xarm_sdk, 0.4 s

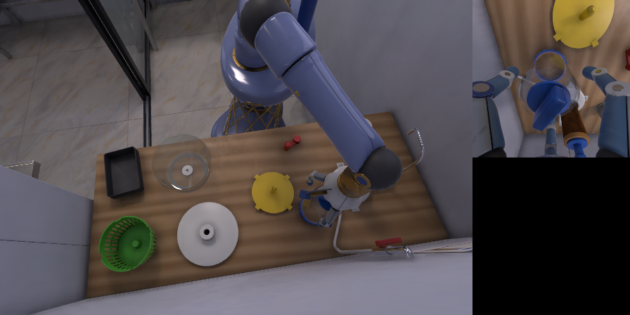R 548 298 129, 0 0 -100, -99 15 0, 111, tips 0 -64 147, 55 31 147, -55 31 146. Base. Camera 734 111 772, -36 -11 -93, -23 97 -3
arm.set_servo_cartesian([547.8, 298.5, 129.1, 180.0, 0.0, -98.6])
arm.set_gripper_position(663)
arm.move_thumb(0.0, -64.2, 146.5)
arm.move_index(54.9, 31.0, 146.8)
arm.move_middle(-54.9, 30.9, 146.3)
base.move(0.0, 0.0, 0.0)

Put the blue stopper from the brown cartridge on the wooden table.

arm.set_servo_cartesian([548.3, 298.8, 180.7, 180.0, 0.0, -98.6])
arm.set_gripper_position(662)
arm.move_thumb(0.0, -63.8, 146.6)
arm.move_index(55.5, 31.3, 146.6)
arm.move_middle(-54.4, 31.6, 146.6)
base.move(0.1, 0.0, 0.0)
